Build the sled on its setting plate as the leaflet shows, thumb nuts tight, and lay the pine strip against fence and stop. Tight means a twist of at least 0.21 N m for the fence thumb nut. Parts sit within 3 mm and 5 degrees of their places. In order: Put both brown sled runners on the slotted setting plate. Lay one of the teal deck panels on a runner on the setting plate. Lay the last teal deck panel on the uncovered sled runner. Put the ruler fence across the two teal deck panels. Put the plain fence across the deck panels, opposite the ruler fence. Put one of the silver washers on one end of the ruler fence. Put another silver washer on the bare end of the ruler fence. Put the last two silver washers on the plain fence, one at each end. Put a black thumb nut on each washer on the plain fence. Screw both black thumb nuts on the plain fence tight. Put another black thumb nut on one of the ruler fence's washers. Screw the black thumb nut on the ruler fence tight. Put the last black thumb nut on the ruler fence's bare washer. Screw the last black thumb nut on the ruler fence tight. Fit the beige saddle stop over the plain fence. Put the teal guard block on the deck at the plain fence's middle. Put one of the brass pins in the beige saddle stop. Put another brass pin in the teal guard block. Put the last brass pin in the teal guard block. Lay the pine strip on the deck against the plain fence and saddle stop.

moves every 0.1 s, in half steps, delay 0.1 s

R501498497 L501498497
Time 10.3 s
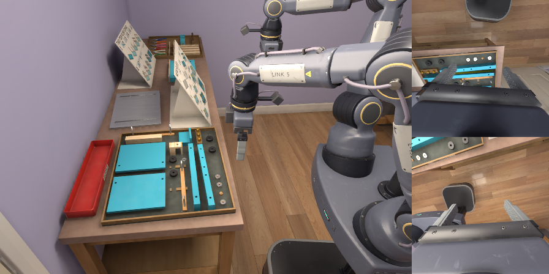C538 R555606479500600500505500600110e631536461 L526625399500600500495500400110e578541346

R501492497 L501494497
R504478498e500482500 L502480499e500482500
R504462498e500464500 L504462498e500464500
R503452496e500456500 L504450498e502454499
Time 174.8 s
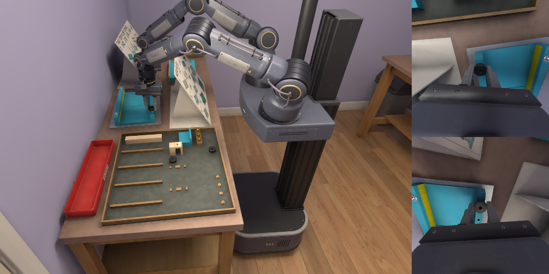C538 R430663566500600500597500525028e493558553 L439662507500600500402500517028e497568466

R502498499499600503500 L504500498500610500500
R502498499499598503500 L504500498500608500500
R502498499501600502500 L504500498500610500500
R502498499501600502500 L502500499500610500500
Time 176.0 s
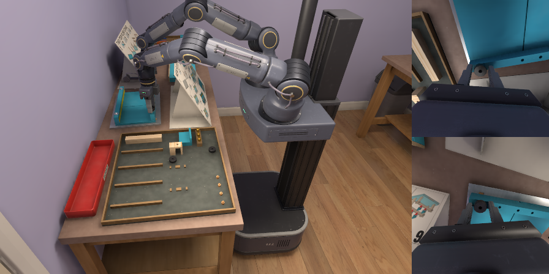C538 R430663566500600500542501409037e492561542 L439663507500600500512500599037e494573459

R502498499500454500500 L502498499500456500500
R502498499500410500500 L502498499500410500500
R503498501500392500500 L502498499500392500500
R504498500500394500500 L504498498500394500500
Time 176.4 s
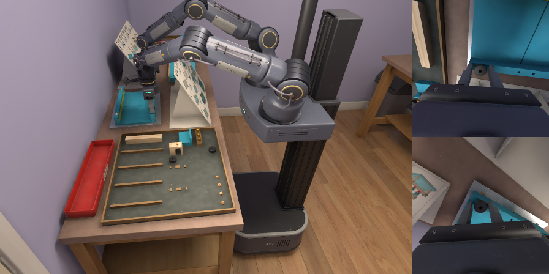C538 R430663566500600500576501435037e492560545 L439663507500600500470500595037e495572461

R502498499500394500500 L504498498500394500500
R502498499500392500500 L504498498500392500500e502496513
R502498499501392502500 L502498499500392500500
R504498498500392500500 L502498499500390500500
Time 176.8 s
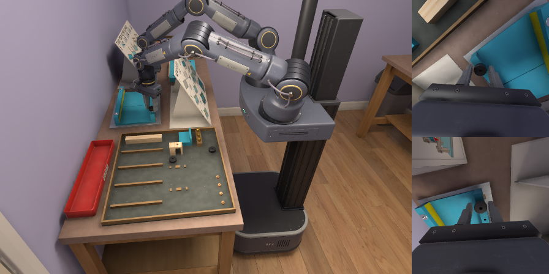C538 R430663566499600500599501510037e493558552 L439662507500600500411500545037e496569464

R504498498502394499500 L502498499500392500500
R502498499502394499500 L502498499500394500500
R501498497500390500500 L502498499500392500500
R502498499500392500500 L502498499500392500500
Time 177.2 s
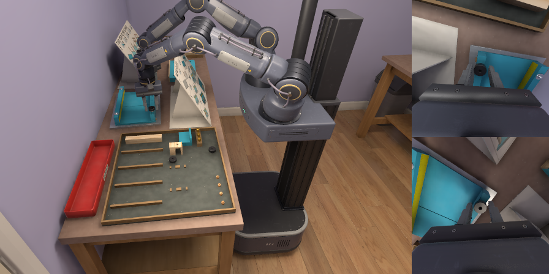C538 R430663566500600500562500579037e494558559 L439663507500600500406500466037e497567468

R503498501500394500500 L504498498500392500500
R504498498502394499500 L504498498500394500500
R502498499503392501500 L504498498500392500500
R502498499500394500500 L502498499500394500500
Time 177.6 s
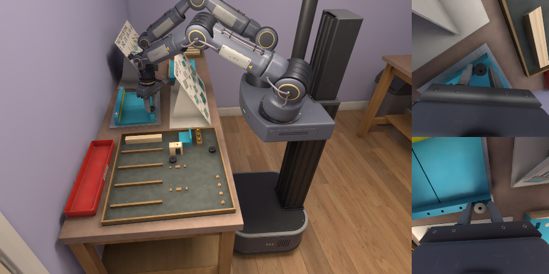C538 R430663566500600501486499599037e494558565 L440662507500600500459500409037e499565472

R502498499500394500500 L502500499500394500500
R502498499500394500500 L502500499500394500500
R503498496500390500500 L504498498500392500500
R502496499503392501500 L503498496500392500500
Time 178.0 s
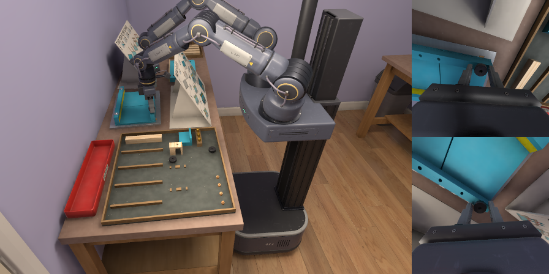C538 R430663566500600500419500559037e495559572 L439663507500600500537500407037e501564478

R504498498503392501500 L502498499500392500500
R503498496500392500500 L502498499500392500500
R502498499500394500500 L502498499500394500500
R502498499500394500500 L503500496500394500500
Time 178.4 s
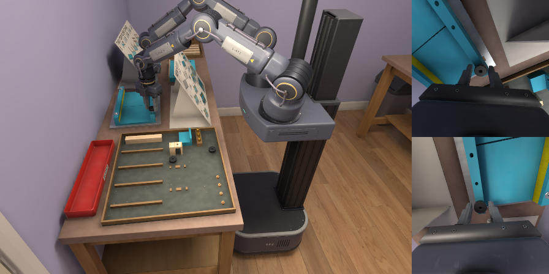C538 R430663566499600500402499482037e496561578 L439662507500600500593499463037e503564483

R503498496502392499500 L504498498500392500500
R501498497502402499500 L504498498500402500500
R502498499500438500500 L502498499501438502500
R503498501500478500500 L501500497501478502500
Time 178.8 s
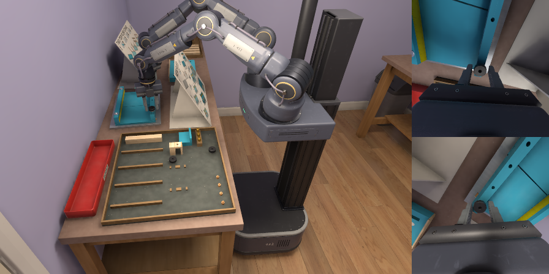C538 R430663566500600500440500420037e496564582 L440662507501600500594499535037e505565488

R503498496 L501498497500496500500
R503498496501500502483 L503498496500500500483
hold
hold
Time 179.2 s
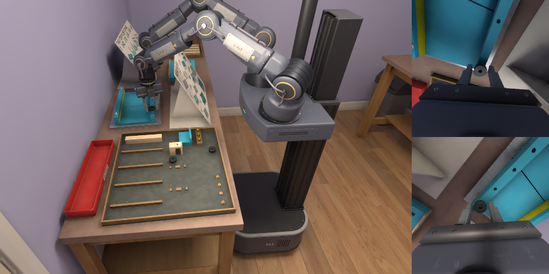C538 R430663566499600501444500417037e496564583 L440663507500600500592500539037e506565489

hold
L502498499
hold
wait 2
R502498499500544500500 L502498499500542500500
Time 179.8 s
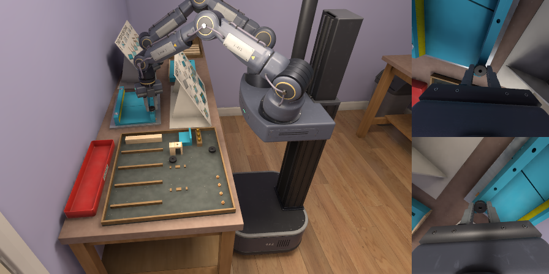C538 R430663566499600501443500418028e496564583 L439663507500600500592500539028e506565489

R502498499498586501500 L502498499500586500500
R501498497500600500500 L502498499500600500500
R501498497500602500500 L502498499501602502500
R501498497501602502500 L501498497501600502500
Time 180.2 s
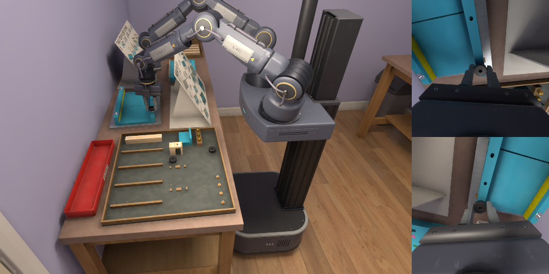C538 R430663566500600500407500464028e496562580 L439663507501600499598499481028e504565486

R504498498498602501500 L501498497501600502500
R502498499499602503500 L502498499500602500500
R502498499501602502500 L502498499500600500500
R502498499501604502500 L502498499503602501500
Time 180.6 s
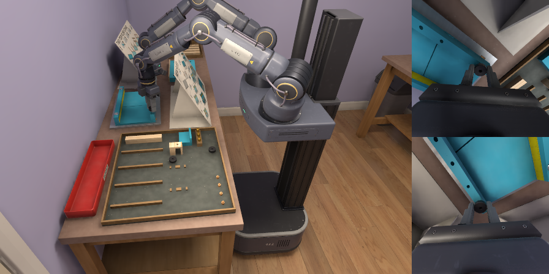C538 R430663566500600500408500539028e495560575 L439663507500600499558499418028e502564481

R502498499499602503500e495494467 L502498499503602501500
R502498499499602503500 L502498499500602500500
R502498499501604502500 L502498499500602500500
R502498499500604500500 L504498498500602500500
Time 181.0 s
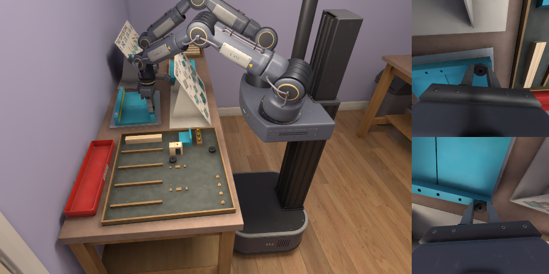C538 R430663566500600500461500592028e495558568 L439663507500600499485499401028e500565476

R502498499500602500500 L504498498502602499500
R502498499501602502500 L504498498500602500500
R502498499501602502500 L502498499500600500500
R502498499498602501500 L502498499500600500500
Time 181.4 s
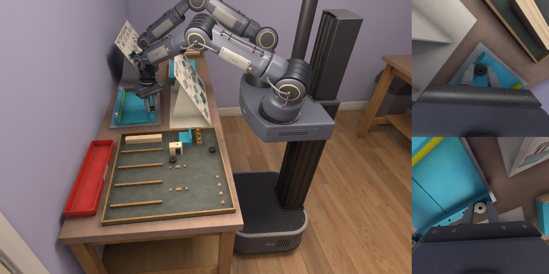C538 R430663566500600500536500593028e494558562 L439663507500600499421500438028e499566471

R502498499498602501500 L502498499502600499500
R502498499501594502500 L502498499500594500500
R502498499501582502500 L502498499500582500500
R502498499499566503500 L504498498500566500500
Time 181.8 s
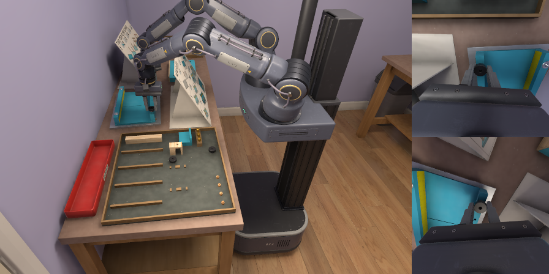C538 R430663566500600501589500547028e493558556 L439663507500600500400500504028e497568467

R503498501499554503500 L504498498500554500500
R503498501499530503500 L504498500500530500500
hold
hold
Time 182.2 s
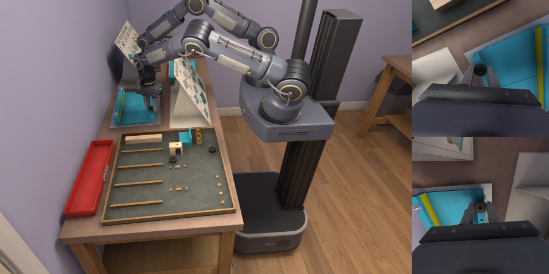C538 R430663566500600500599500517028e493558553 L439663507500600500406500534028e496569465

R500498500501502502514 L502498499500502500514
R500498500501502502511 L502498499500502500511
hold
hold
hold
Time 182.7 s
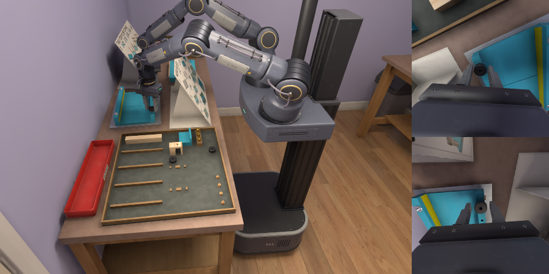C538 R430663566499600500599501516039e493558553 L439663507500600500406500535042e496569465

hold
hold
hold
L504474498
L504446498
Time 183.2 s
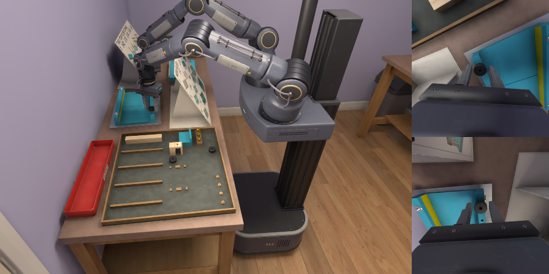C538 R430663566499600500599501516039e493558553 L439662507500600500406500535039e496569465

L504428498
R504494498 L506420495
R504476496500502500500 L509418487
R506458490500504500500 L514420478
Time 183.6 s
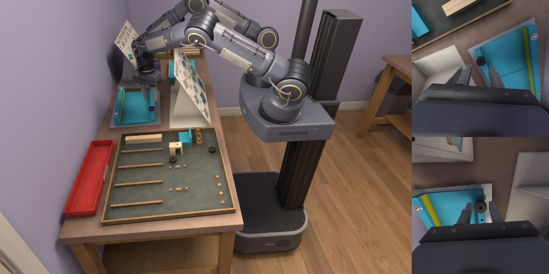C538 R430662566499600500599501516039e493558553 L440647506500600500406500535039e499561463

R513450471500514500500 L523422464
R523456453500522500500 L530428452
R528474439500528500500 L537440435
R530494434500532500500 L543454425
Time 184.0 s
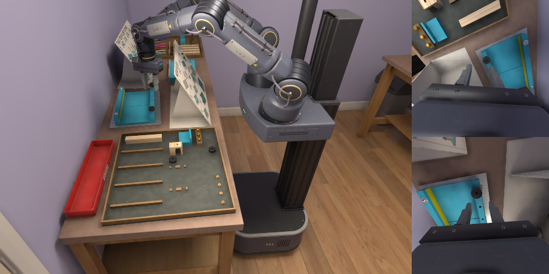C538 R433653559499600500600501504039e498551549 L445631498499600500406499535039e506550456

R531506431500534500500 L550470415
R532510430500534500500 L553482409
R532508433500532500500 L555492408
R531508436500530500500 L556496405
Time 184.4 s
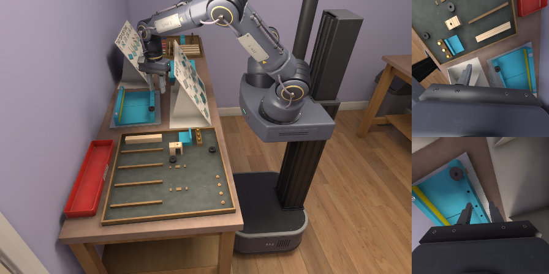C538 R439654544499600500598501479039e502548539 L455625479499600500406499535039e516539442

R525508447500526500500 L554498406
R519506462499518498500 L554500406
R509500482499510498500 L555500408
R504500496 L556498405
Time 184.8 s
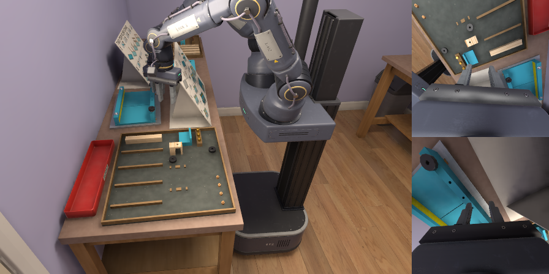C538 R444656534500600500593500463039e505547530 L467625459499600500406499535039e529532430

L556498405
L553498409
R501498502 L555498408
L555498408
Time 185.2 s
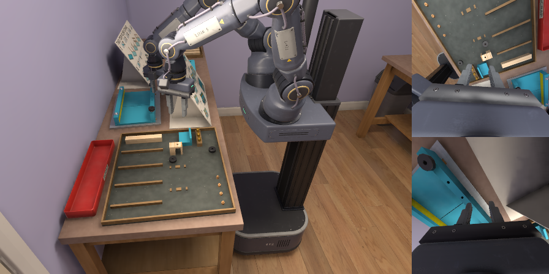C538 R444656534500600500593500462039e505547530 L479625439499600500406499535039e543527421

L557500407
L555504408
L552518412
L548536416
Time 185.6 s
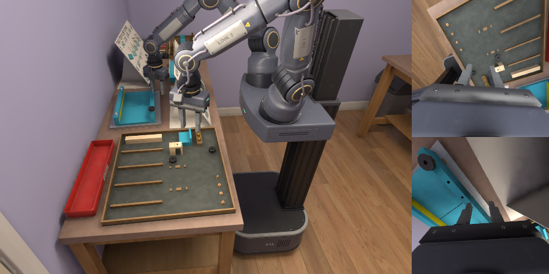C538 R444656534500600500593500462039e505547530 L490626419500600500406500535039e555525418

L541560433
L530580452
L517576476
L507558492
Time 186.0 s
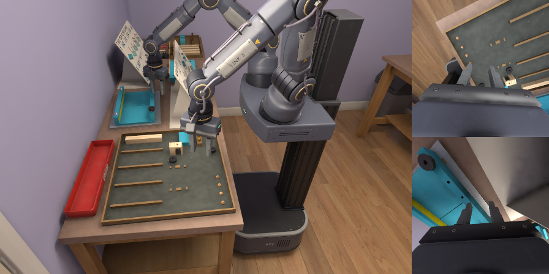C538 R444656534500600500593500462039e505547530 L498641405500600500406500535039e555527414

L504532498
L503510501
hold
hold
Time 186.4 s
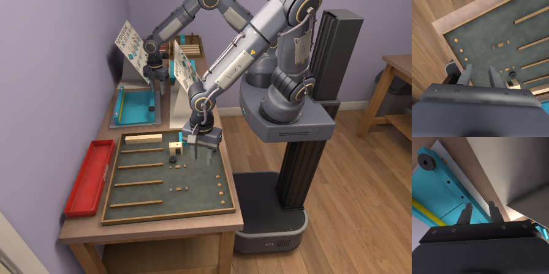C538 R444656534500600500593500462039e505547530 L498647405500600500406500535039e550529411

hold
hold
L500496504
R502500504
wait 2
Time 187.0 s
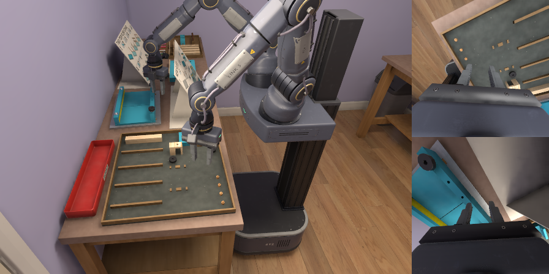C538 R444656534500600500593500462039e505547530 L498646405500600500406500535039e550529412

hold
B500500503
B500499510
B499499521
B498498532
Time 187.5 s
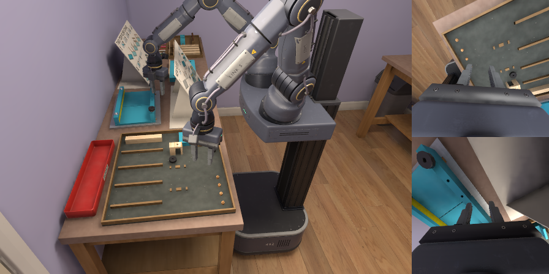C538 R444656532500600500593500463039e504547529 L499646404500600500406500534039e552529411

B498497543
B498497552
B498496560
B497496567
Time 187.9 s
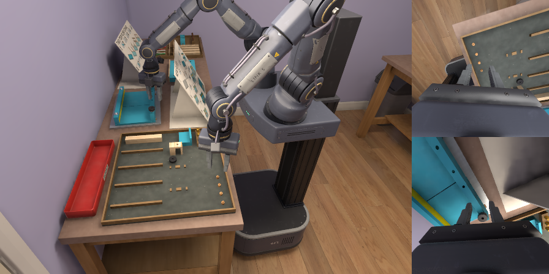C538 R442656516500600500597500475039e503547520 L513646395500600500403500522039e564529409

B497495572
B497495576
B497495579
B497495580
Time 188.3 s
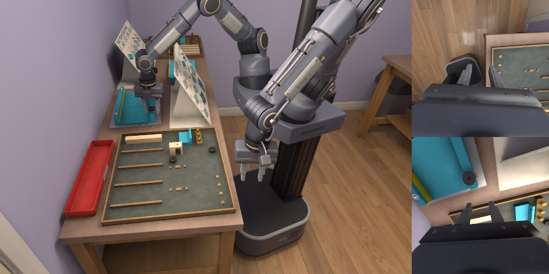C538 R444656487500600500600500496039e502547504 L539646385500600500400500501039e586529409

B497495578
B497495575
B497496568
B497496563
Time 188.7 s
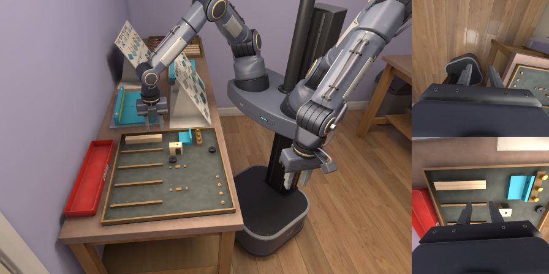C538 R453656457500600501598500520039e505547487 L569646379500600500403500478039e609529414

B497497557
B498497547
B499498537
B499498527
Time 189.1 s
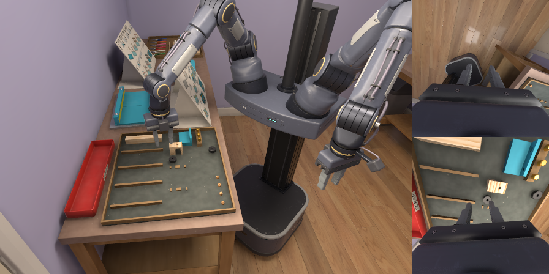C538 R464656437500600501593500536039e511547475 L592646380500600500408500461039e625529421

B499499516
hold
hold
hold
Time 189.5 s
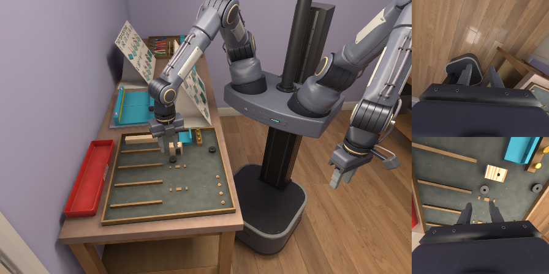C538 R468656431500600500591500541039e513547471 L599646381500600500410500456039e630529423

R504518516
R508538530
R509552531
R506556521
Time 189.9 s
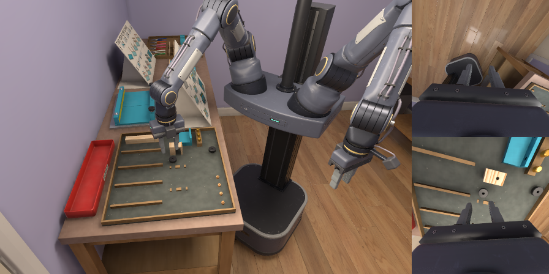C538 R468660434500600501591500541039e512548471 L598646381500600500410500456039e630529423

R503554514
R501546506
R501534502
R499526503
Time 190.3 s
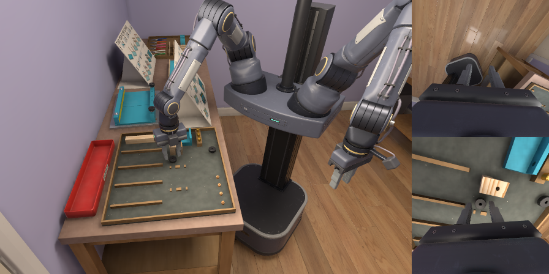C538 R469672436500600501591500541039e509553469 L598646381500600500410500457039e630529423

R499514503
hold
hold
R501498502499500498481
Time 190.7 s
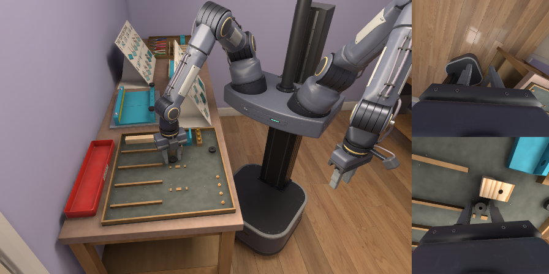C538 R469676436500600500591500541039e508556467 L598646381500600500410500457039e630529423

hold
hold
hold
hold
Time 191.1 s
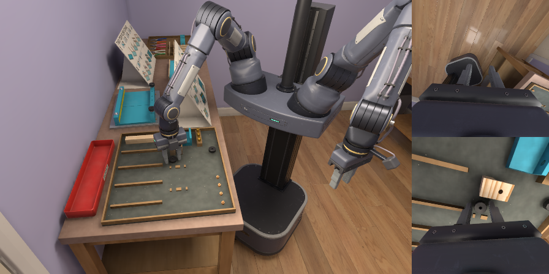C538 R469676436501600500591499541039e507556468 L598646381500600500410500457039e630529423

hold
hold
hold
R500474504
R498448505500498500500
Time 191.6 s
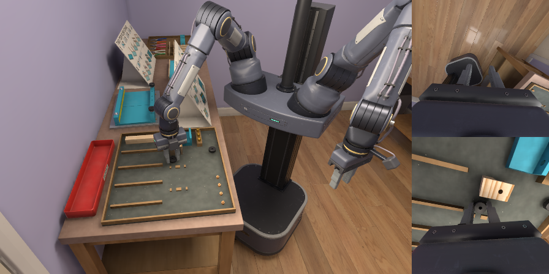C538 R469675436501600500591499541028e507556468 L598646381500600500410500457039e630529423

R493430512498496501500
R486426522500494500500
R477430538500490500500
R468438554500484500500
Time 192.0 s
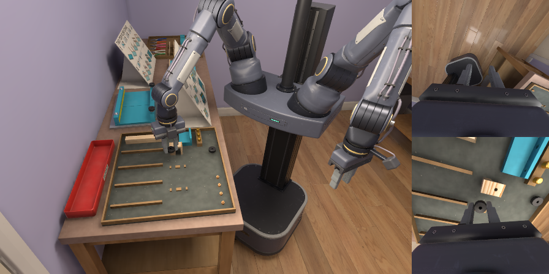C538 R468662439500600500590500544028e509547474 L598646381500600500410500457039e630529423

R459454570500480500500
R450470580502476499500
R444486590502474499500
R441496594500474500500
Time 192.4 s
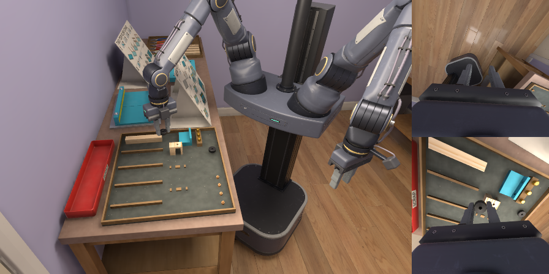C538 R459652452500600500583500556028e505539485 L598646381500600500410500457039e630529423

R441500594500472500500
R443498593501472502500
R444498595501474502500
R445500592500474500500
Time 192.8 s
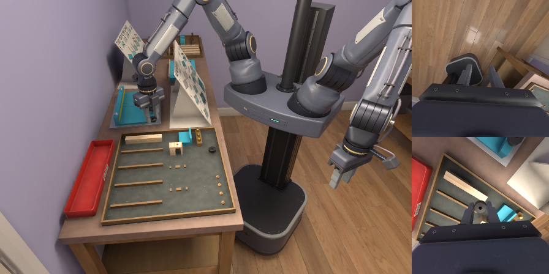C538 R446652473500600500569500572028e495537497 L598646381500600500410500457039e630529423

R441500594500472500500
R441498594500472500500
R441498594500472500500
R442498595500472500500
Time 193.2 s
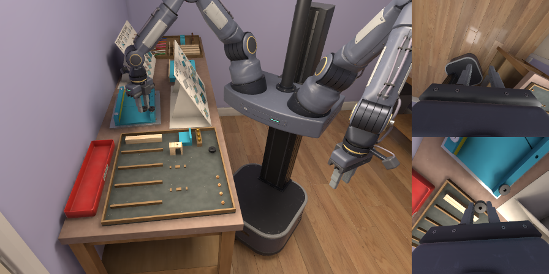C538 R433652492500600500553500585028e486538509 L598646381500600500410500457039e630529423

R443498593501472502500
R445500592501472502500
R442500595500472500500
R442500595500472500500
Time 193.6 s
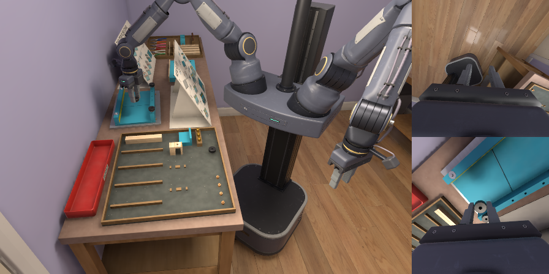C538 R420652512500600500534500594028e479541519 L598646381500600500410500457039e630529423

R442498595498472501500
R443498593499472503500
R443498593501472502500
R443498593500472500500
